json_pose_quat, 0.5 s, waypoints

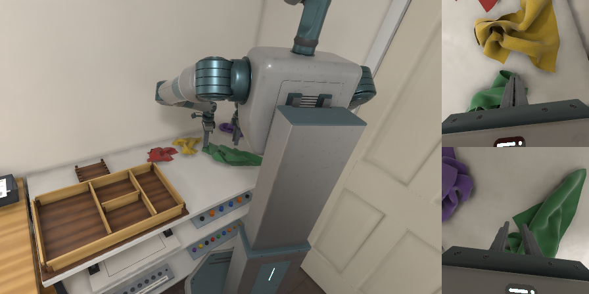R 617 -59 49, 0 0 -100, -100 -1 0, 34. L 633 124 19, 0 -1 -100, 100 0 0, 2. Base. Camera -587 392 855, 79 -24 -56, -21 -97 12
{"right": {"position": [0.617, -0.059, 0.049], "rotation": [0.000, -0.711, 0.703, 0.003], "gripper": 0.034}, "left": {"position": [0.633, 0.124, 0.019], "rotation": [0.003, 0.708, 0.706, -0.004], "gripper": 0.002}, "base": [0.000, 0.000, 0.000]}

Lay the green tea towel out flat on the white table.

{"right": {"position": [0.614, -0.069, 0.002]}, "left": {"gripper": 0.000}}
